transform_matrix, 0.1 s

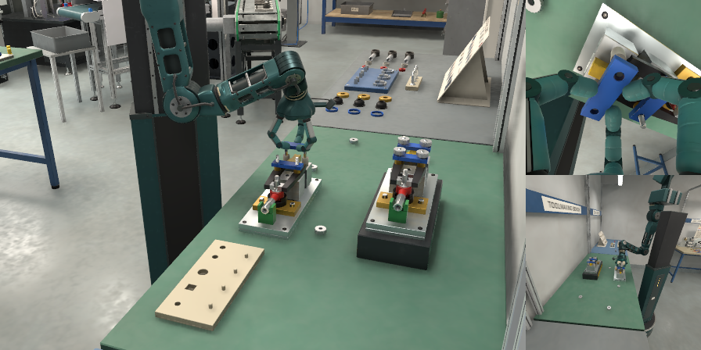R 64 305 123, 0 -3 -100, 88 -48 2, 27, tips 0 -27 137, 17 10 135, -17 10 135. Base. Camera 1401 36 699, -89 12 -43, 15 99 -2
matrix: 0.477 0.879 0.001 0.064 0.879 -0.476 -0.035 0.305 -0.030 0.018 -0.999 0.123; gripper: 0.027; thumb: 0.000 -0.027 0.137; index: 0.017 0.010 0.135; middle: -0.017 0.010 0.135
base: 0.000 0.000 0.000

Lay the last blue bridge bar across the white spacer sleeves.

matrix: 0.476 0.879 0.002 0.064 0.879 -0.476 -0.033 0.305 -0.029 0.017 -0.999 0.122; gripper: 0.013; thumb: 0.000 -0.019 0.133; index: 0.011 0.007 0.131; middle: -0.011 0.007 0.131
